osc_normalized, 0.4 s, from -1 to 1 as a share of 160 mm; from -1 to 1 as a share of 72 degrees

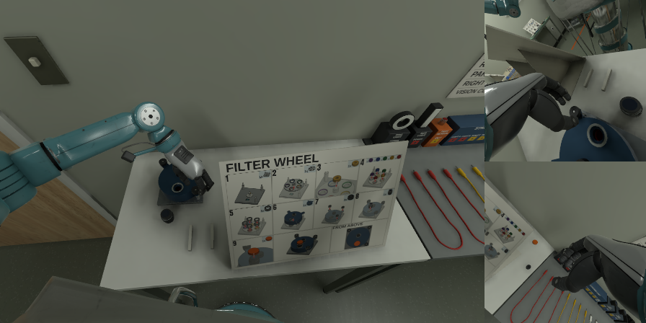R 467 -438 343, 0 0 -100, 92 39 0, 34, tips 15 22 125, 24 72 125, 6 71 125. L 420 205 88, 0 0 -100, 29 96 0, 36, tips 15 -21 124, 24 -72 125, 6 -72 125. Base. Head 10 52. Camera 121 14 621, 60 11 -79, 18 -98 0

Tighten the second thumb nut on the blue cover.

[0.000, 0.000, 0.000, 0.000, 0.000, 0.000, 0.28, 0.000, 0.000, 0.000, 0.000, 0.000, 0.000, 0.000, 0.000, 0.000, -0.001, 0.009, -0.055, 0.002, 0.001, 0.032, 0.25, 0.000, 0.000, 0.000, 0.000, 0.000, 0.000, 0.000, 0.000, 0.000, 0.000, 0.000, 0.000, 0.000, 0.000]
